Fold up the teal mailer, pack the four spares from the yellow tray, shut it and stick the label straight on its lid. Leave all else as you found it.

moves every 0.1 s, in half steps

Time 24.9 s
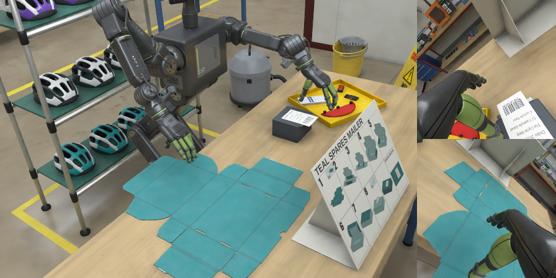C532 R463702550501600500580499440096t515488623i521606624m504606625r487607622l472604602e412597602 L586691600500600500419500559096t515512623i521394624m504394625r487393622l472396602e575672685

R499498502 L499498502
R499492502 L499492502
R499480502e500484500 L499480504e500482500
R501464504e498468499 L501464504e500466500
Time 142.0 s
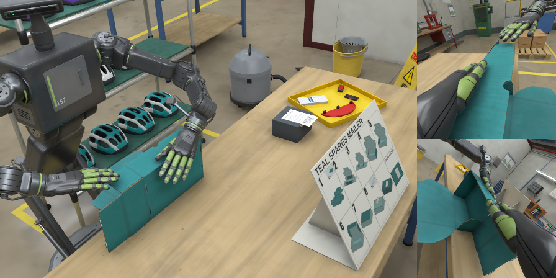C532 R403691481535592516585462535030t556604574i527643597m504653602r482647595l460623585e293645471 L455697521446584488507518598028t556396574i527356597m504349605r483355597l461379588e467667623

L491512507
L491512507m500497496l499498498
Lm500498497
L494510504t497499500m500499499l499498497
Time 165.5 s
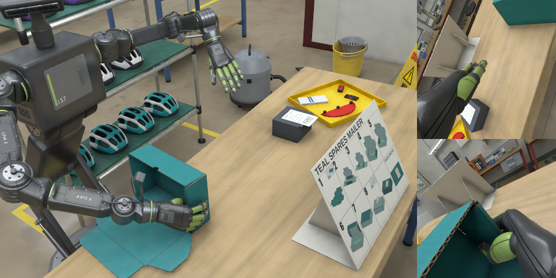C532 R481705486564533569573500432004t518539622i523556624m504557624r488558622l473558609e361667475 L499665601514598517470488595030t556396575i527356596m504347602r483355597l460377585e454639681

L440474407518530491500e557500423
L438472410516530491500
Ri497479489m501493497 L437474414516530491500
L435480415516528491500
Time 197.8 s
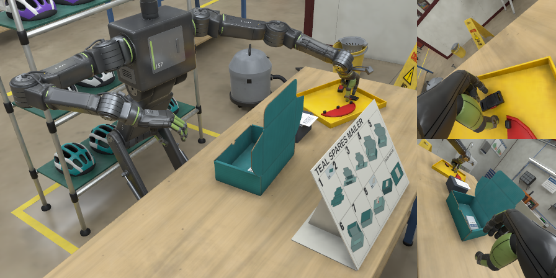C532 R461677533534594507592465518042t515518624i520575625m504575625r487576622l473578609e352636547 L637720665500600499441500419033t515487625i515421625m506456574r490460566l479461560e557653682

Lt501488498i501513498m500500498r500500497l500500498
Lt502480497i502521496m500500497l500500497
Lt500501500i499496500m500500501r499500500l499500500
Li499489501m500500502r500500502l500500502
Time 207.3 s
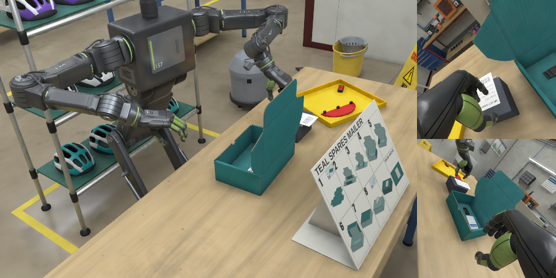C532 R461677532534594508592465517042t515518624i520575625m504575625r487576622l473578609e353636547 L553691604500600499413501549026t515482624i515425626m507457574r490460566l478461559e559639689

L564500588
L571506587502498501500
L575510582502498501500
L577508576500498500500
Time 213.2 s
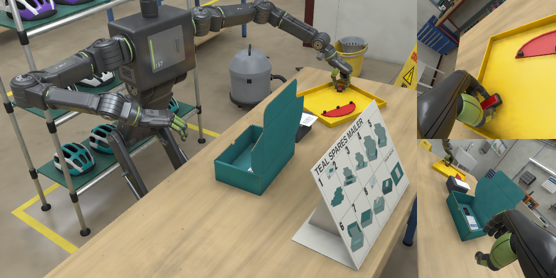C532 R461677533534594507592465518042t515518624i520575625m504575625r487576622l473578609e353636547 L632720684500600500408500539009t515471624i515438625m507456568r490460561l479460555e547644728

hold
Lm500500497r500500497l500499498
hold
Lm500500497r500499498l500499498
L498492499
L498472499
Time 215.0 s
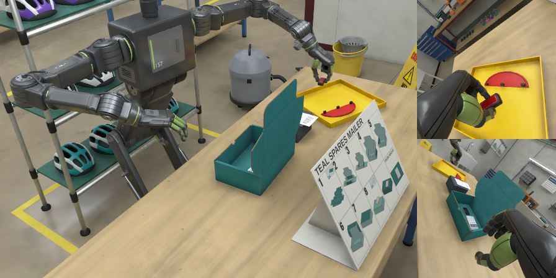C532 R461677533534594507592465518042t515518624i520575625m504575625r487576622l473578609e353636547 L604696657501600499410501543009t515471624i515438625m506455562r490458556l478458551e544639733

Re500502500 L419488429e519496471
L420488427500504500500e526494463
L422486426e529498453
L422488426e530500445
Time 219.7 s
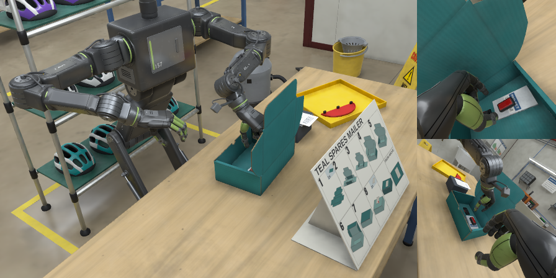C532 R461677532535594508592465518042t515518624i520575625m504575625r487576622l473578609e353636547 L526698546501600499416501554025t515481624i515426625m506457567r490460559l478460555e536644631

Re502498501 L536476585502484501500r500500503l500501504
L542488598502480501500m500499503r500500502
L544488598499478502500m500499502r500500502
L542494598501480503500r500500502l501500501
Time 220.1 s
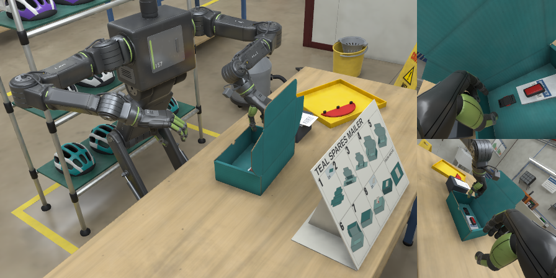C532 R461677532534594508592465518042t515518624i520575625m504575625r487576622l473578609e353636547 L535694568500600498408501540025t515481624i515426625m506456574r490460563l478461558e547641645

L543492594502480501500m500500501r500500502l501500501
L544494592502478501500r500500502
L544494592502478501500r500500502
L545492594502480501500e526490575
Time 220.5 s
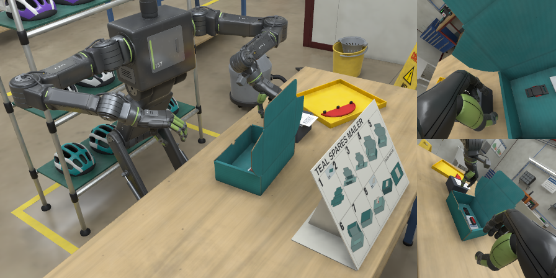C532 R461677532535594508592465517042t515518624i520575625m504575625r487576622l473578609e352636547 L544693588500600499403500525025t515481624i515426625m506456574r490460566l479461559e555641661

Re502500501 L546490597502480501500
L549488596502480501500
L556490588500478500500
L565500580500478500500
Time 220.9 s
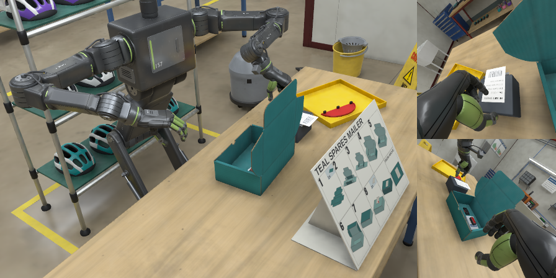C532 R461677532535594507592465517042t515518624i520575625m504575625r487576622l473578609e353636547 L556691608500600499400500509025t515481624i515426625m506456574r490460566l479461559e559639680

L577506570502478501500
L584512564502476501500
L585514560500476500500
L582512557500476500500
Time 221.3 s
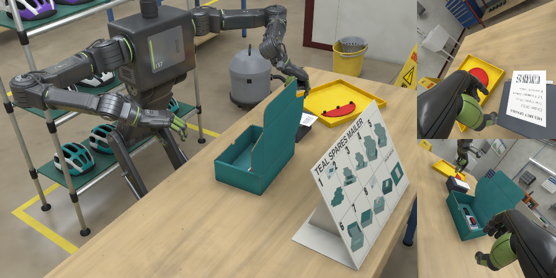C532 R461677532534594507592465518042t515518624i520575625m504575625r487576622l473578609e353636547 L574694622499600499400499491025t515481624i515426625m506456574r490460566l479461559e558640695

L582510555501476498500e496500537
L586510552501478498500e496498530
L588512552501478498500e496498522
L588514552500476500500
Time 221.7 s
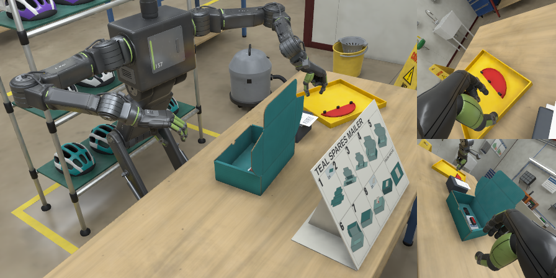C532 R461677532534594507592465518042t515518624i520575625m504575625r487576622l473578609e353636547 L593697633500600500404500474025t515481624i515426625m506456574r490460566l479461559e557640702

L586512552498476499500
L581512552499476497500
L582510555501476498500
L577508551500478500500
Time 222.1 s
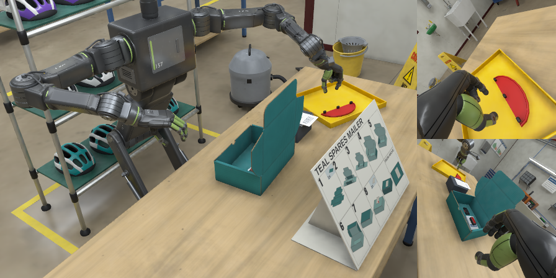C532 R461677532534594507592465518042t515518624i520575625m504575625r487576622l473578609e353636547 L612700645499600500410499456025t515481624i515426625m506456574r490460566l479461559e557642703

L546504531501488498500
L514500509501496498500
hold
hold
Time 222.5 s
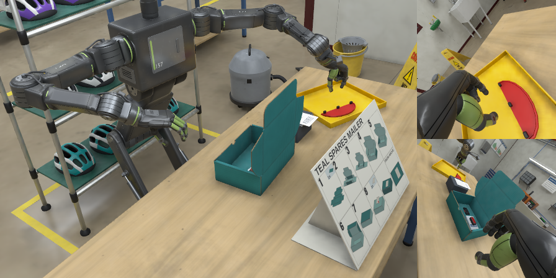C532 R461677532534594507592465518042t515518624i520575625m504575625r487576622l473578609e353636547 L616701647500600500412500453024t515481624i515426625m506456574r490460566l479461559e557642703

hold
hold
L498498499
L496498499
hold
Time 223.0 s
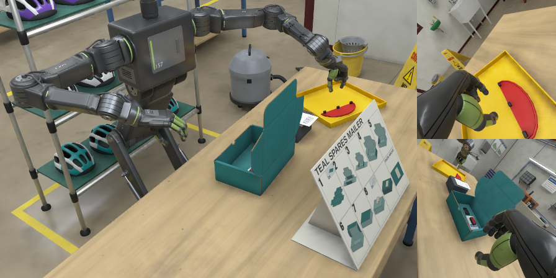C532 R461677532534594507592465518042t515518624i520575625m504575625r487576622l473578609e353636547 L616701647500600500412500453024t515481624i515426625m506456574r490460566l479461559e557642702

hold
hold
L508534490t500497500i500503500e503506480
L516568480t500490498i501510498m500500498r500499498l500500499
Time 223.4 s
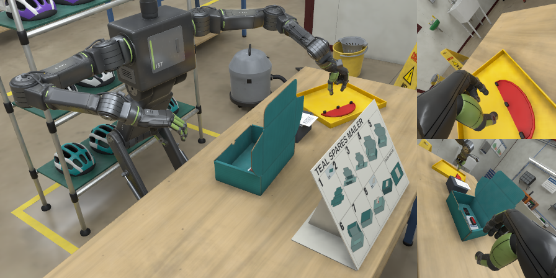C532 R461677533534594507592465518042t515518624i520575625m504575625r487576622l473578609e353636547 L616703646500600500412500453024t516480624i515426625m506456574r490460566l479461559e557643701

L513572481t500495499i500505499m500500499r500499500l500501500
L506558489t499501500i499499500m500500501
L501546496m500500501r500500501l500500501
L500534500m500500501
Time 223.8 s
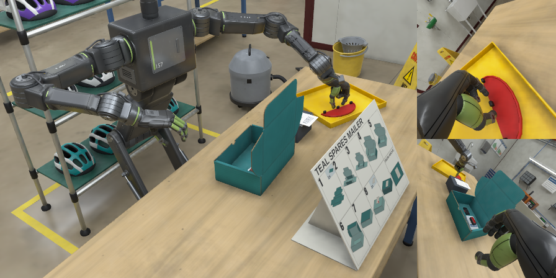C532 R461677532534594507592465518042t515518624i520575625m504575625r487576622l473578609e353636547 L619719643500600500412500453020t515478624i515428625m506457574r490459566l479461560e558649695

L499518502
L500504500
hold
hold
Lt500496501i500503501
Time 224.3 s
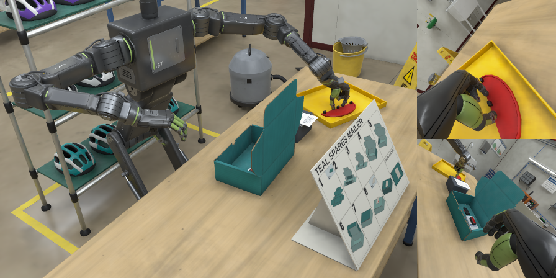C532 R461677532534594507592465518042t515518624i520575625m504575625r487576622l473578609e353636547 L619720643500600500412500453021t514478624i515429625m506457574r490459566l478461560e558650694

hold
Li500504500
Lt501494500i501507500
Lt501493499i501507499
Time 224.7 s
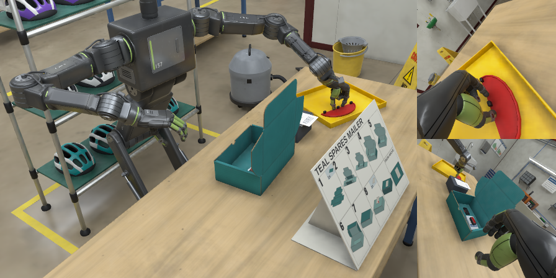C532 R461677532534594507592465518042t515518624i520575625m504575625r487576622l473578609e353636547 L619719643500600500412500453016t514475625i515432626m506457574r490459566l478461560e558650694

Li500506500
Lt500494500i500506500
hold
Lt500497500i501506500
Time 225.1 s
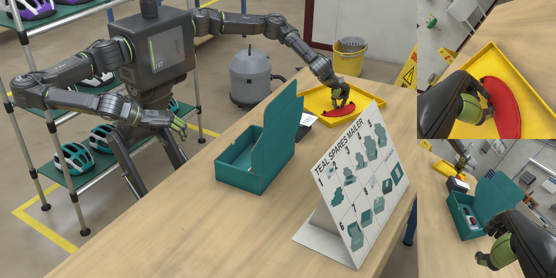C532 R461677532534594507592465518042t515518624i520575625m504575625r487576622l473578609e353636547 L619719643501600500412500453007t515469625i515436626m506457574r490459566l478461560e558650694

Lt500499500i501508500
Li501508499
Li501509499
L497502503t501492498i502511497
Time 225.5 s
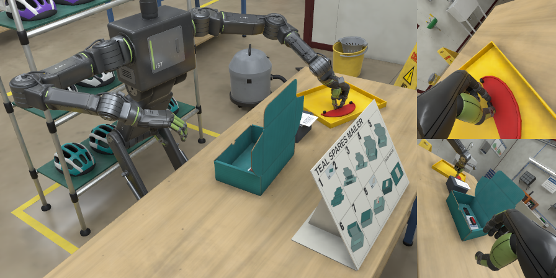C532 R461677532534594507592465518042t515518624i520575625m504575625r487576622l473578609e353636547 L619719643501600500412501453004t515468625i516443626m506457574r490459566l478461560e558650694

L497498503t502477491i504523490m500500498r500500498l500500498
L497498503t504463482i507533480m500500497r500500497l501500497
Lt505460479i508537476m500500497
Lm500500497r500500497l501499497
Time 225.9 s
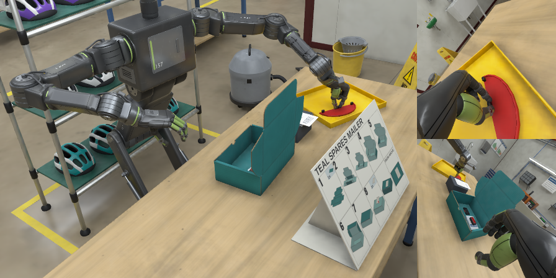C532 R461677532534594507592465518042t515518624i520575625m504575625r487576622l473578609e353636547 L619719643500600500412500453000t514466624i517446625m506456572r490459564l479461558e558650694

Lm500500497r500500497
Lt509461479i508536477m500500497l500500498
Lm500500497r500500497l500500498
L499494502
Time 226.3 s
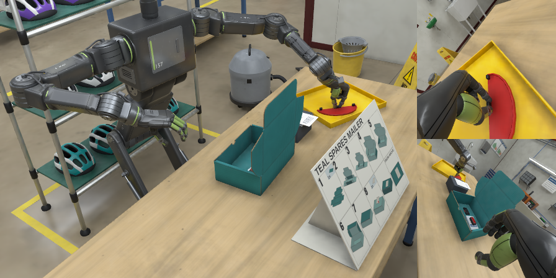C532 R461677532534594507592465518042t515518624i520575625m504575625r487576622l473578609e353636547 L619719643500600500412500453000t510465624i517447625m506456569r490460561l479460555e558650694

L500482500t512462480m500500497r500499497l500499498
L501464498
L502444501t514462480m500500497r500499498l500499498
L502434505e504470508
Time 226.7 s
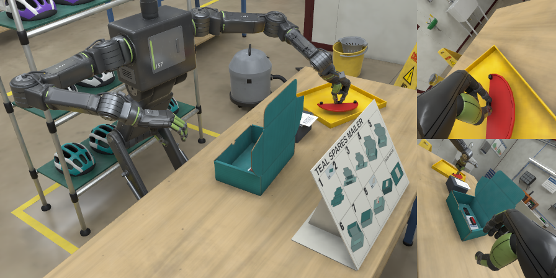C532 R461677532534594507592465518042t515518624i520575625m504575625r487576622l473578609e353636547 L619712643500600500412500453000t509465623i517446625m506456565r490459558l479459552e558647695

Re502498501 L501454504t515462480m500499498r499499498
L497482503
hold
hold
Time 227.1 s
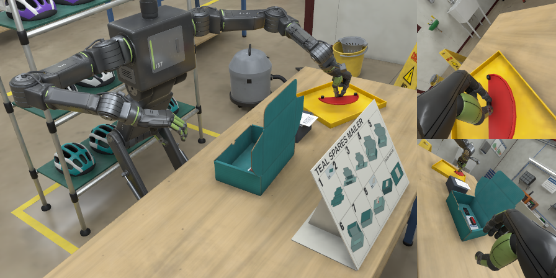C532 R461677532534594507592465518042t515518624i520575625m504575625r487576622l473578609e353636547 L619707643500600500412500453000t511465624i517446625m506455563r490458556l478459551e558643696

hold
hold
L492478499498516499500
L484458498498532499500i508535478r500499500l500499499
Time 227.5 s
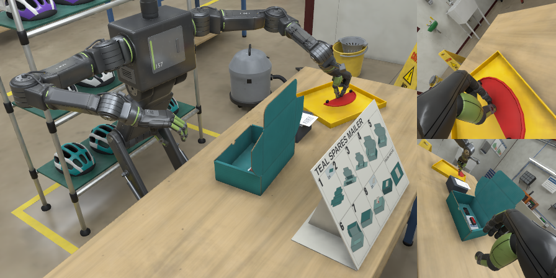C532 R461677532534594507592465518042t515518624i520575625m504575625r487576622l473578609e352636547 L619705643500600500409500457000t520466624i516446625m506455563r490458556l478459551e558643698

L474456495500536500500
L465464490500538500500t500462480
L449474476500538500500
L434484464500538500500t492466482i509536477
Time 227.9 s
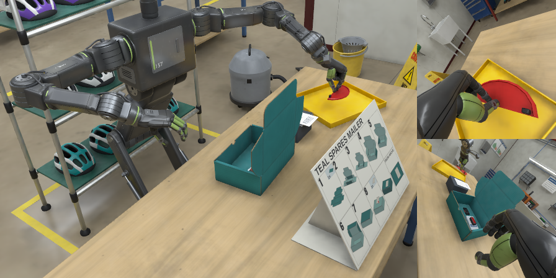C532 R461677533534594507592465518042t515518624i520575625m504575625r487576622l473578609e353636547 L611697640500600500401500485000t531460622i516446625m506455563r490457556l478458551e556640707

L431490461500536500500t489469483i509537476
L432492463500536500500t490476487i507531480
L430490463500538500500t491483490i504519487
L430490463499538502500t485513508i497486507m500501511r500503510l501503509
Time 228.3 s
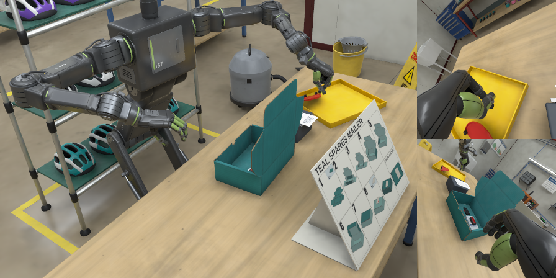C532 R461677532534594507592465518042t515518624i520575625m504575625r487576622l473578609e353636547 L598696632501600500400501510000t529446617i519462619m506455563r490457556l478458551e556640709

L432490465499536502500t486512508i498488507
L431490467500536500500t486512507i498490505
L434490466500538500500t487509505e501494496
L434490464499538502500t488502501i501504499e503492492
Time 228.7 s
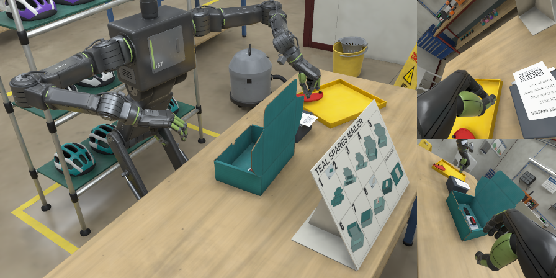C532 R461677532534594507592465518042t515518624i520575625m504575625r487576622l473578609e353636547 L581694623501600500409501541000t528449621i517453624m506456574r490460566l479461559e555640710

L432490463499538502500t491487493i504519490m500500497r500499498l500500498e503494491
L432490463500536500500t493474484i507532479r500500497l501500497
L434492466500536500500t490490496i503515493m500500497
L434492466499538502500t493473484i507529480m500500497r500500497l501499497
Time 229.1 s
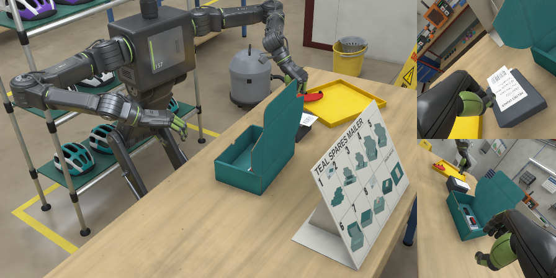C532 R461677532534594507592465518042t515518624i520575625m504575625r487576622l473578609e353636547 L567692614501600500424500565000t529446619i518458622m506456571r490460563l479461557e556639706

L435492462497538501500t492474484m500500497r500500497
L437492456498538499500m500500497l500500498
L444496448500536500500t485512505i498491503m500500497r500500497l500500498e508496452
L452500438499536502500m500500501r500499500l500500501e509494446
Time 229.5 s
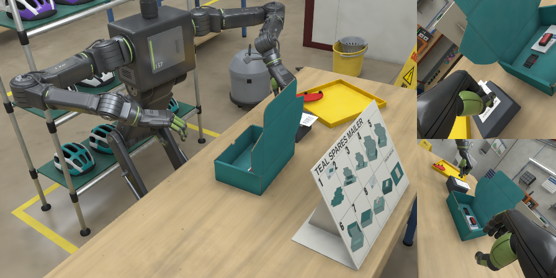C532 R461677532534594507592465518042t515518624i520575625m504575625r487576622l473578609e353636547 L555691605501600499443501582000t530444619i518458622m506456568r490460561l479460555e558639699

L459500435500538500500t492474483i507529479m500500501l500500501
L462498434500538500500i508533478m500500499r500499499l500499499
L459498435497536501500m500500497r500499497
L457500436497536501500i506527481
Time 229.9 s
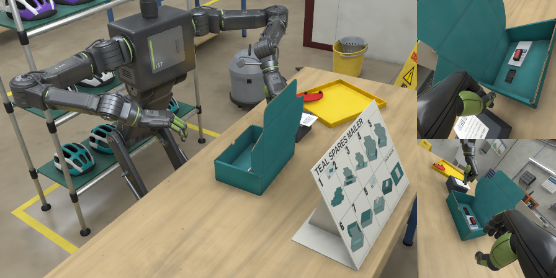C532 R461677532534594508592465518042t515518624i520575625m504575625r487576622l473578609e353636547 L546691590500600500468500595000t530444619i519459621m506456567r490459560l478460554e559639686

L455502435500536500500t491476485m500500497r500499498l500499498
L457502436500536500500r500499498l500499498e492498432
L458500438498538499500m500499498
L457500440498538499500r499499498
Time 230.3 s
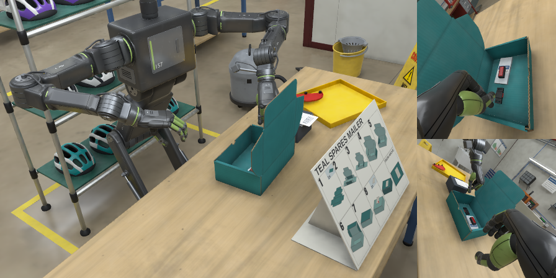C532 R461677532534594507592465518042t515518624i520575625m504575625r487576622l473578609e353636547 L535692573500600500500500600000t530444619i518459621m506456564r490458557l478458551e557639670

L459500441498536499500m500499499
L462504440498534499500
L464522434500528500500
L466546433499520502500
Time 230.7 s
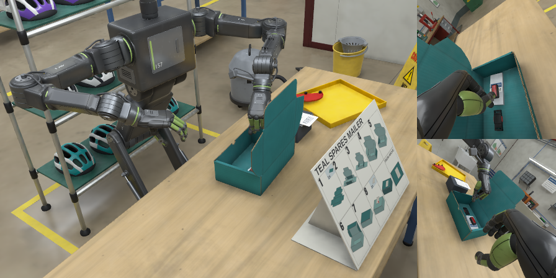C532 R461677532534594507592465518042t515518624i520575625m504575625r487576622l473578609e352636547 L527694560500600500523500597000t530444619i518459621m506455563r489457556l478458551e552643655

L479572458497512501500e474538455
L491586490
L494572511
L492552516
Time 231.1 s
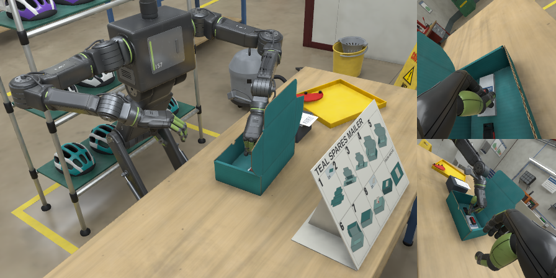C532 R461677532534594508592465518042t515518624i520575625m504575625r487576622l473578609e353636547 L523710553499600500531500595000t530444619i518459621m506455563r489457556l478458551e548651649

L494538511
L495530507
L499516504
hold
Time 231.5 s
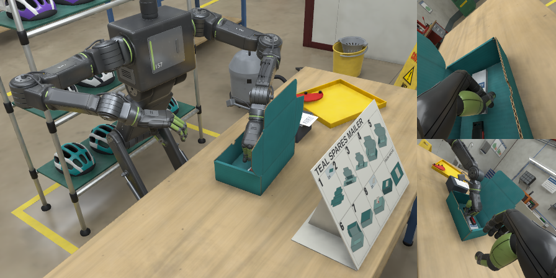C532 R461677532534594508592465518042t515518624i520575625m504575625r487576622l473578609e352636547 L522718554499600499530501595000t530444619i518459621m506455563r489457556l478458551e548655650

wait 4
L501496503
hold
hold
L501498504
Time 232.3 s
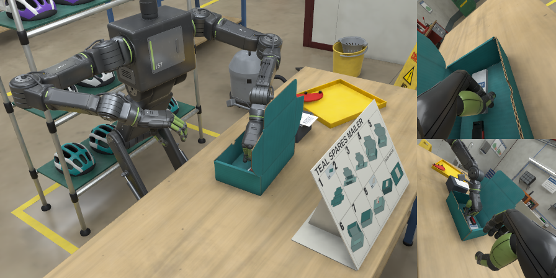C532 R461677532534594508592465518042t515518624i520575625m504575625r487576622l473578609e353636547 L522718554499600499530501595000t530444619i518459621m506455563r489457556l478458551e548655650

hold
L501490504t494477485i506526482
L498450506t491488493i503515491m500501502r500501502l500501501
L497408509t488514503i499490502m500500506r501502507l501503503e512450502
